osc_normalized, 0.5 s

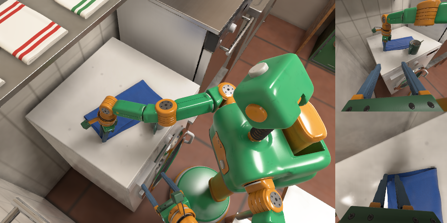R 528 -214 871, 24 7 -97, 26 -97 0, 20. L 366 50 1055, 30 -80 -53, -94 -35 -1, 60. Camera 424 212 1837, -17 -45 -88, -97 21 8

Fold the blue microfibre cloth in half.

[-0.015, 0.157, 0.023, 0.000, 0.000, 0.000, 0.34, 0.000, 0.000, 0.000, 0.000, 0.000, 0.000, -0.49]
